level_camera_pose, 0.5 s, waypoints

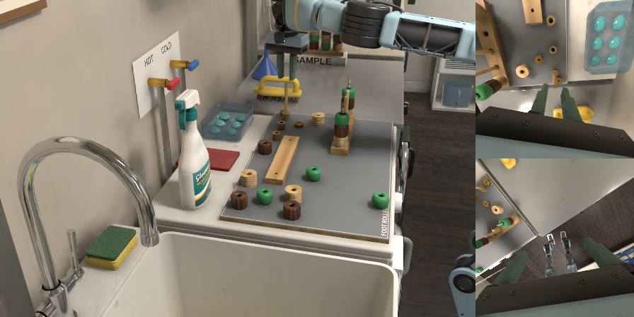R 473 336 1512, 0 100 0, 60 0 80, 110. L 125 505 1415, 0 100 1, -84 0 54, 26. Base. Camera 1509, -2 48 88, 100 3 0
R618584628500600500560500580110 L531626604500600501416500554026 B500500500

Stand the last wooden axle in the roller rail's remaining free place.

L531637604500600501416500554026
